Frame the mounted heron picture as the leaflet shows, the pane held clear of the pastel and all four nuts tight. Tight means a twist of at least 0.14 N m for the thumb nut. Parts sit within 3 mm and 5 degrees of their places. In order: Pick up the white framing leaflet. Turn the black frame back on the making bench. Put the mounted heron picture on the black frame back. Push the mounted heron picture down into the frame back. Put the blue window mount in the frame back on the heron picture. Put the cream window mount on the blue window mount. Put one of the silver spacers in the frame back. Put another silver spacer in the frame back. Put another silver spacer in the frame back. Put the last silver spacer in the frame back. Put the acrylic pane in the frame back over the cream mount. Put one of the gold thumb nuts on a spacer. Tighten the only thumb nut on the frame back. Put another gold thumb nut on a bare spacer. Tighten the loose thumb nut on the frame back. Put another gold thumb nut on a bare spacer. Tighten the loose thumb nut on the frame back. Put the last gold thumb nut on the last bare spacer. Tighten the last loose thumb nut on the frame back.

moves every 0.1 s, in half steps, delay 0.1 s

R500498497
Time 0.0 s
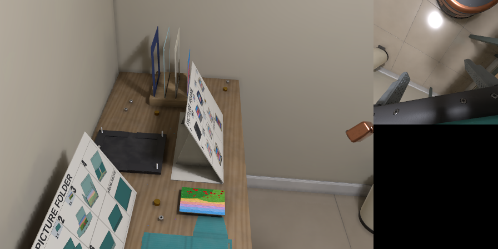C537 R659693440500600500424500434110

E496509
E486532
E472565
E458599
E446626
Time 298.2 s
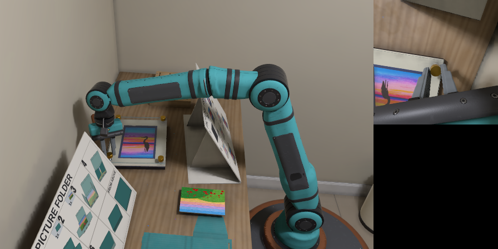C537 R442733506506599484408500462021

R503504499
R503504499
R502506501
R502504501
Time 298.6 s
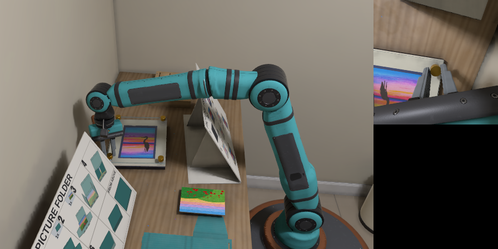C537 R441734506506599484408500462021

R504506502
hold
hold
R503496499500500500500
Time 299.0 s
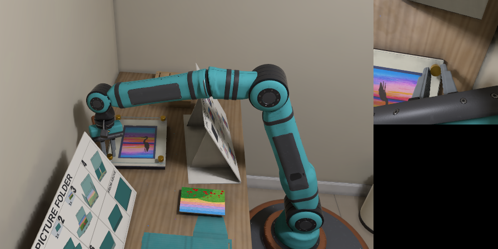C537 R441735506506599484408499462021

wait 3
R503496499500500500514
R503498499500500500513
R504500500
hold
hold
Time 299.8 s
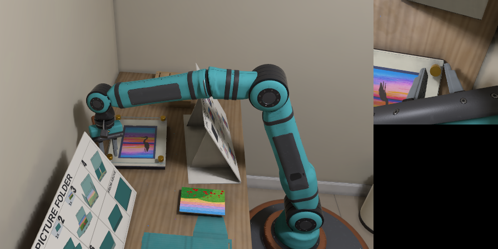C537 R441735506506599484408499462034

hold
hold
R503500499502494501500
R503504499506488502500
R502504501511478505500
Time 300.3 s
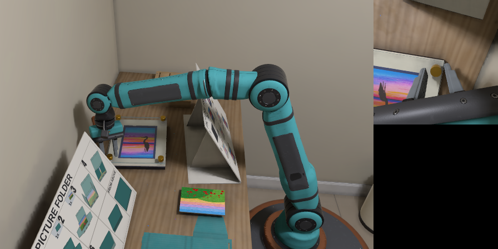C537 R442735506506599485408499460034

R502502501516472507500
R502498501518468509500
R502498501518466509500
R502496501515470509500
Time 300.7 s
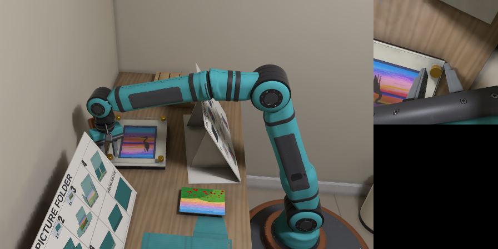C537 R442736506504600494415500447034

R502496501511478509500
R502496501506486505500
R502496501
R502496501502498501500
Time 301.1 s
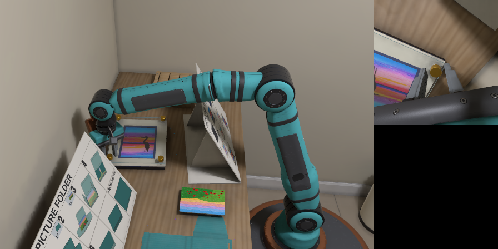C537 R441736507500600500423500437034

R503496500
hold
hold
R503498500500544500479
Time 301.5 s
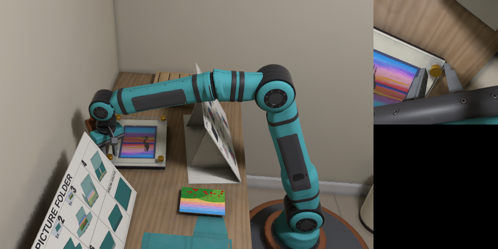C537 R441736507500600500423500436034

R503498500500590500500
R503498500500626500500
R503498499500640500500
R504498499500644500500
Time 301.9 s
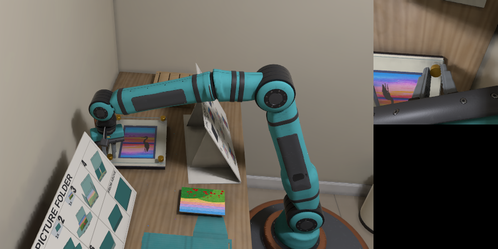C537 R441736506500600500402500479021

R504498498500646500492
R504498500500644500500
R504498499500644500500
R504498498500644500500
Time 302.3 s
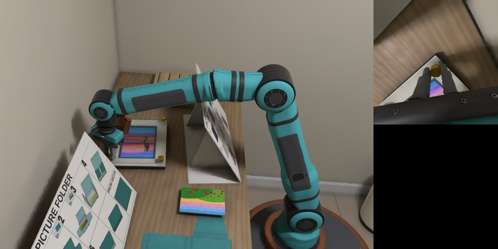C537 R441736506500600500418500557021

R504498499500630500508
R504498498500554500500
R503498499500466500514
R503498499500398500508
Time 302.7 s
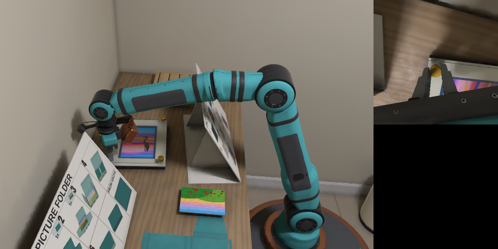C537 R442736506500600500462500592031

R502496501500368500500
R502496501500358500500
R503496500500356500500
R503496501500356500500
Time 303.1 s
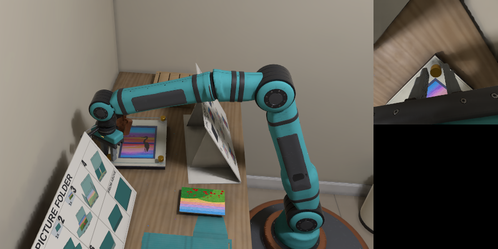C537 R442736506500600500411500545029

R502496499500356500500
R502496500500356500500
R502498498500370500495
R502498499500446502500
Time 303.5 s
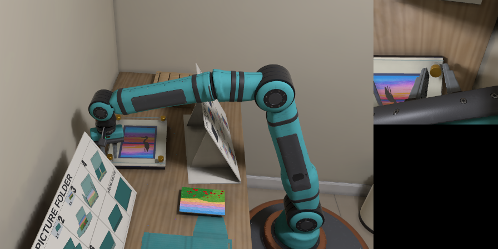C537 R441736506501600500406501466028

R503498499499534502489
R504496500500602500500
R502496501500632500500
R504496501500642500500
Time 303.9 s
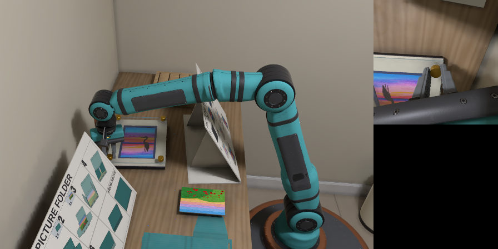C537 R441736506500600500402500479021

R504496500500644500492
R504496500500644500500
R504496499500644500500
R504496500500644500500
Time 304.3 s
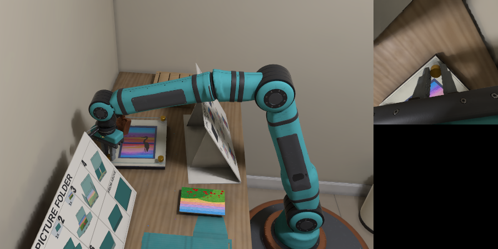C537 R441736506500600500417500556021

R504496499502638499500
R504496501501600498500
R504496500500556500500
hold
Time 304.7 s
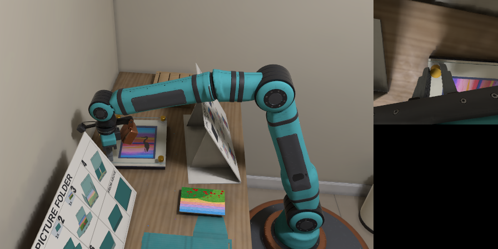C537 R441736506500600500473500596021

R504496501500506500500
hold
hold
R502496500500500500500
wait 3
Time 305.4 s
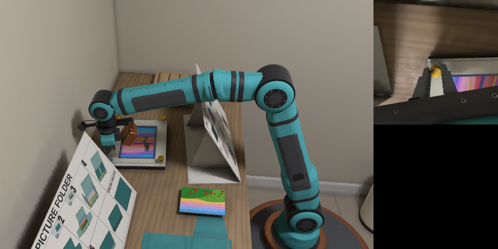C537 R441736506500600500479500598021

R504496501500454500514
R504496501500408500508
R504496499500372500500
R503496499500360500500
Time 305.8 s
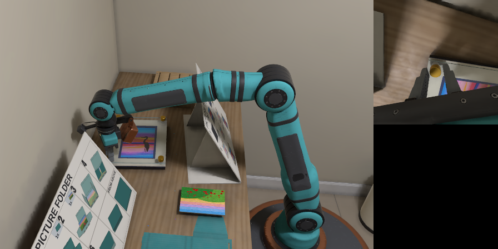C537 R442736506500600500452500588029

R503496499500356500500
R503496500500356500500
R503496501501356502500
R502496499501356502500
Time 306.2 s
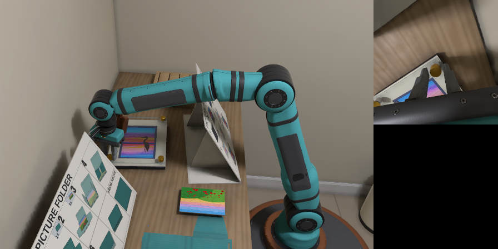C537 R442736506501600500403501526029

R502496500500354502500
R502498500500370500495
R502498500500446500500
R503498499500534500488
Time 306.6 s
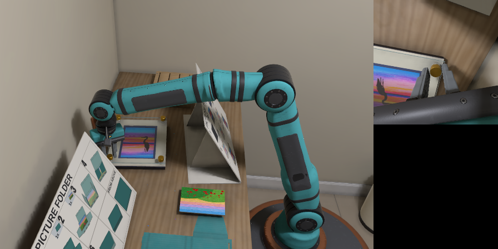C537 R442736506500600500413500451024

R503496499500602500500
R503496499500632500500
R503498499500642500500
R502498498500644500491
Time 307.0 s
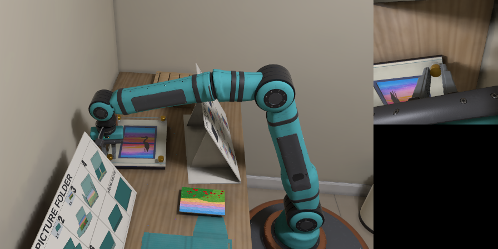C537 R442736506500600500400500499021

R504498500500646500500
R504498499500646500500
R504498498500644500500
R502498499500630500508
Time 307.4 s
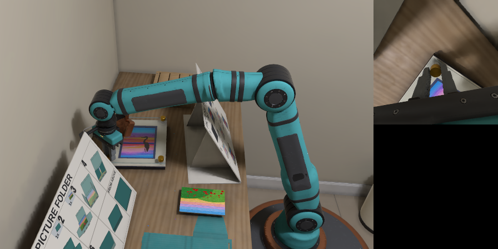C537 R442736506500600500431500572021

R503498500500554500500
R503498499500466500515
R503498499500398500508
R503496499500368500500
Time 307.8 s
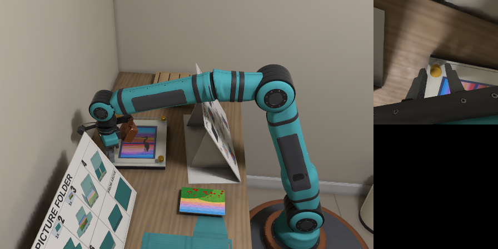C537 R442736506500600500450500587036

R502496501500358500500
R501496501500356500500
R503496501500356500500
R502496499501356502500
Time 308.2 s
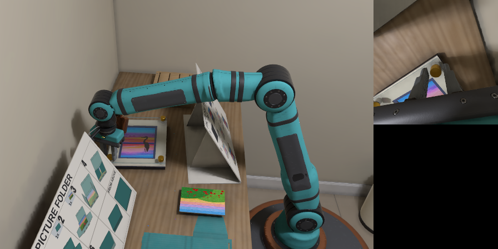C537 R442736506501600500403501526029

R504496499500354502500
R502496500500370502495
R502496500500446500500
R502496501500534500489
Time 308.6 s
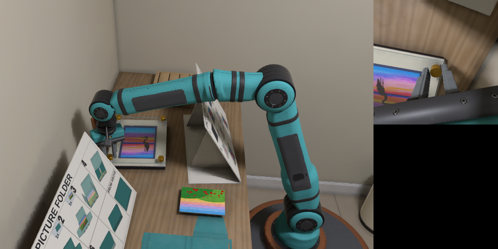C537 R442736506500600500413500451024

R502496501500602500500
R502496501500632500500
R502498501500642500500
R502498500500644500500
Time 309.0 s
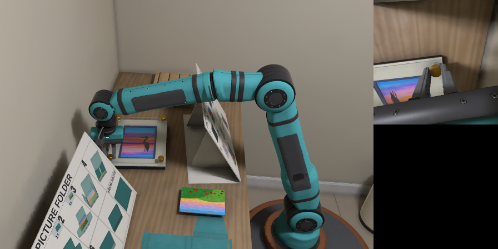C537 R442736506500600500400500499021

R502498500500646500490
R502498499500646500500
R502498499500644500500
R502498499500636500500
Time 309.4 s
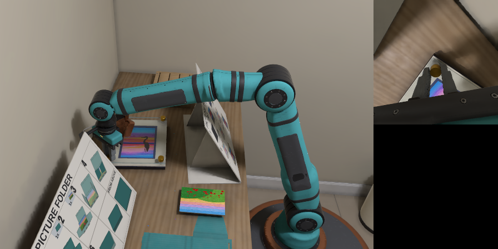C537 R442736506500600500431500572021

R503498500500598500500
R503498499500556500500
hold
hold
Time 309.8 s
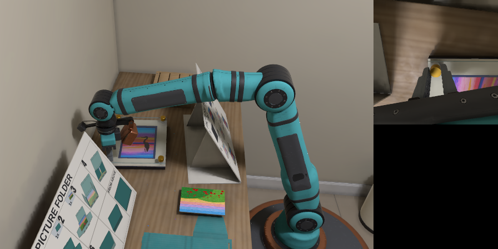C537 R442736506500600500477500597021

hold
hold
R502498500500454500514
R502498500500410500508
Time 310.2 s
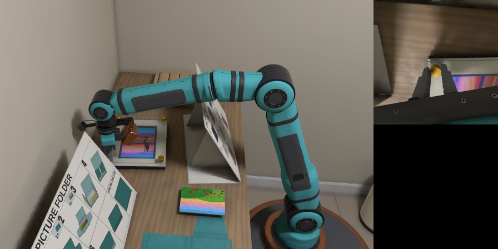C537 R442736506500600500477500597021

R502498501500374500500
R503496499500360500500
R503496499500356500500
R503496500501356501500
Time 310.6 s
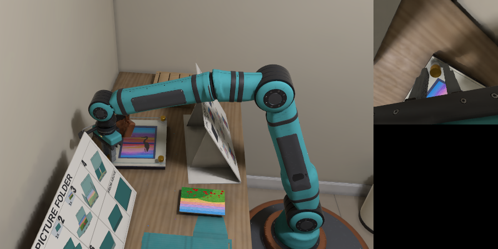C537 R442736506501600500421501562029

R503496501501356502500
R504496499501356502500
R504496499500354500500
R504498500500370500495
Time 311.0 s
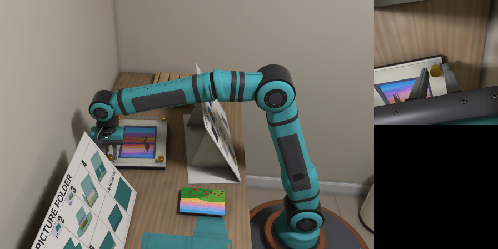C537 R442736506500600501401500485029

R502496500500446500500
R503496499499534502489
R503496499499602502500
R504496500500632500500
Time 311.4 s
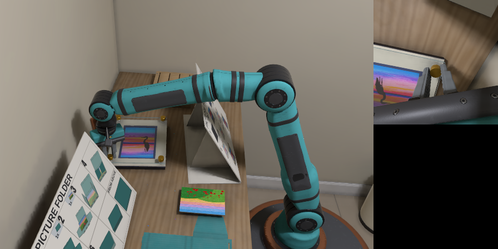C537 R442736506500600500408500462021

R504496501500642500500
R504496500500646500500
R504496502500646500500
R502496501500646500500
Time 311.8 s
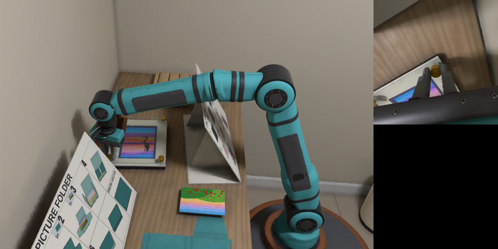C537 R442736506500600500408500539021

R503496501500644500500
R503496500500630500508
R503496500500554500500
R502496501500466500515
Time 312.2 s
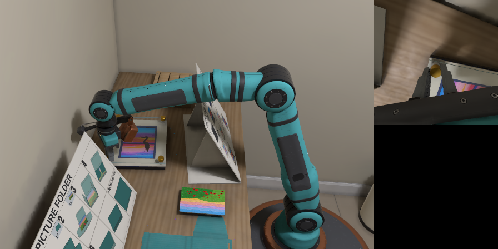C537 R442736506500600500461500592021

R502496501500398500508
R502498501500368500500
R503498500500358500500
R501496499500356500500
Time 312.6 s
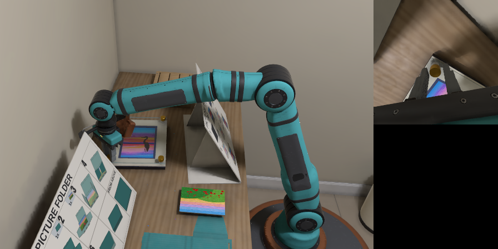C537 R442736507500600500421500562029

R503496498500356500500
R504496499500356500500
R504496499500356502500
R502496500500370502495
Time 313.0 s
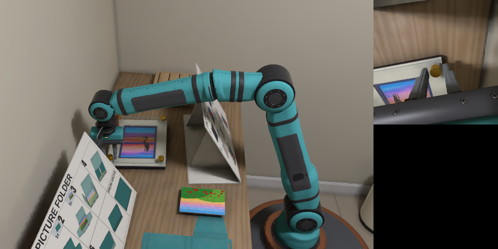C537 R442736506501600500401501485029

R502496500500446502500
R503496499500534500489
R503496499500602500500
R503496499500632500500
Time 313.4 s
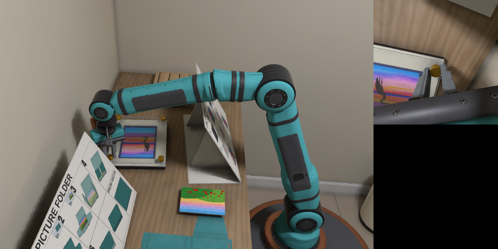C537 R442736506500600500408500462021

R503498499500642500500
R502498498500644500500
R502498500500646500500
R502498499500644500500
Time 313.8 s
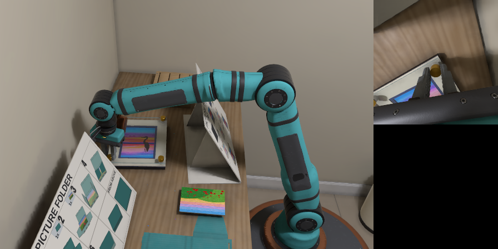C537 R442736506500600500408500539021

R502498499500644500500
R503496500500636500500
R503496500500600500500
R503496499500556500500
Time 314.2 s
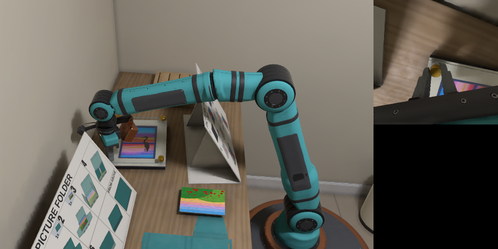C537 R442736506500600500463500593021

hold
hold
hold
hold
R502496500500456500515
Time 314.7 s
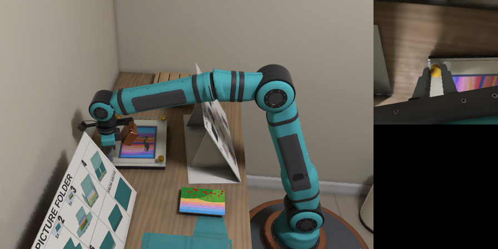C537 R442736506500600500478500598021

R502496500500410500508
R502498501500372500500
R503498499500360500500
R503498499500356500500
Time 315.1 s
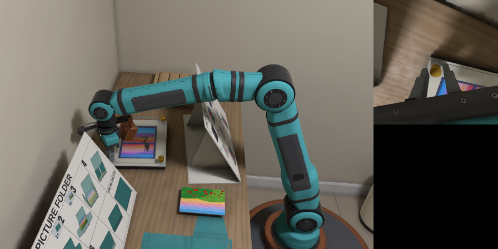C537 R442736506500600500443500582029

R504496499500356500500
R503496501501356502500
R502496499501356502500
R502496500500356502500
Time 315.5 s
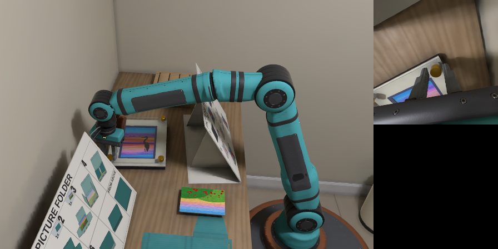C537 R442736506501600500401501516029

R502496500500370500495
R504498501500446500500
R503498499500534500490
R503498499500602500500
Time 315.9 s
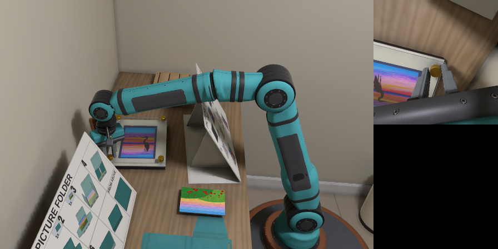C537 R442736506500600500414500449024

R503498499500632500500
R502498501500642500500
R502498500500644500500
R502498502500646500490
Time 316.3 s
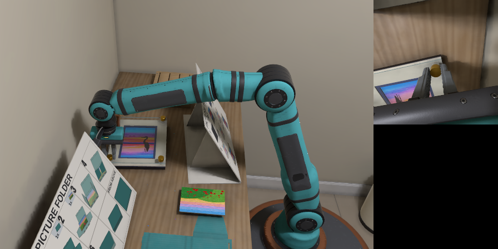C537 R442736506500600500400500509021

R502498501500644500500
R503498501500644500500
R503498500500630500508
R503498500500554500500
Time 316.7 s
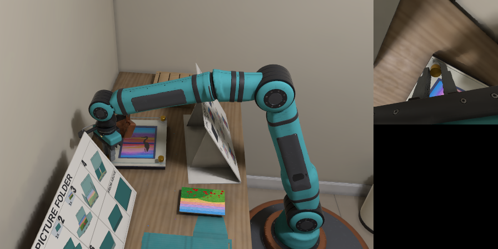C537 R442736506500600500438500579021

R503498499500466500515
R503498499500398500508
R503496499500368500500
R503496500500358500500
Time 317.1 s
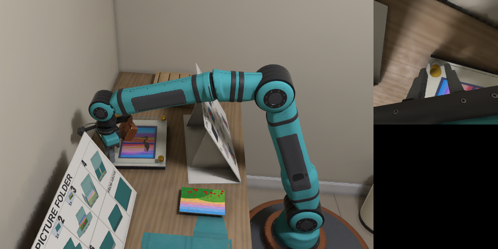C537 R442736506501600500443501582029

R503496500501356501500
R502496499501356502500
R502496499501356502500
R502496500500356500500
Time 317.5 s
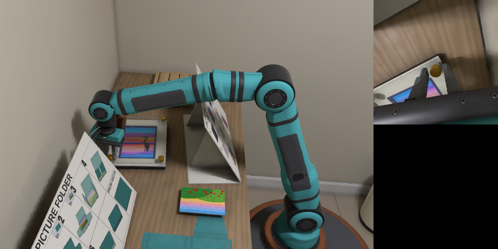C537 R442736506500600500401500516030

R502496500500370500495
R502498500500446500500
R502498501499534502485
R502498501499602502500
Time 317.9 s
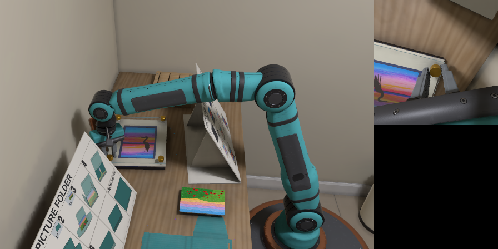C537 R441736506500600501414501449025

R502498501500632500500
R502498501500642500500
R502498500500644500491
R502498500500646500500
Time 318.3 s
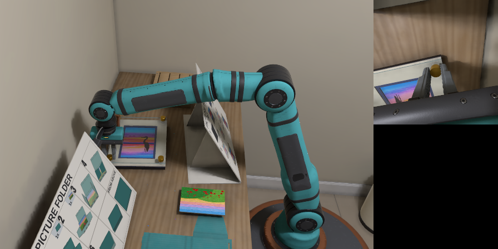C537 R442736506500600500400500509021

R502498499500644500500
R503498501500644500500
R503498500500638500500
R503498500500600500500
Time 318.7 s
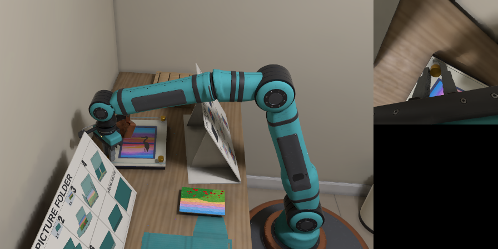C537 R442736506500600500438500579021

R503498499500556500500
hold
hold
hold
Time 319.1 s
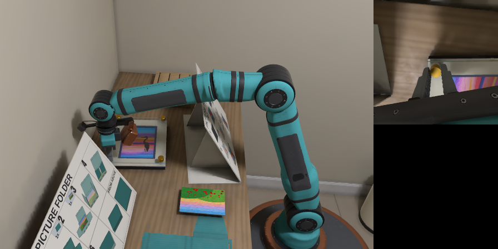C537 R441736506500600500478500597021

hold
R502498500500454500515
R504498501500410500508
R504498501500374500500
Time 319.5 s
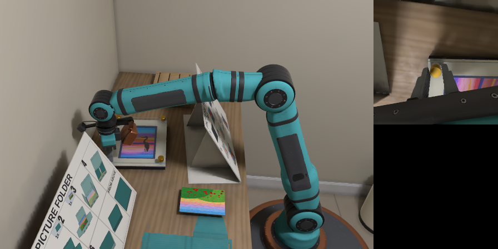C537 R441736506500600500467500594035

R504496500500360500500
R503496499500356500500
R501496499501356501500
R502496499501356502500
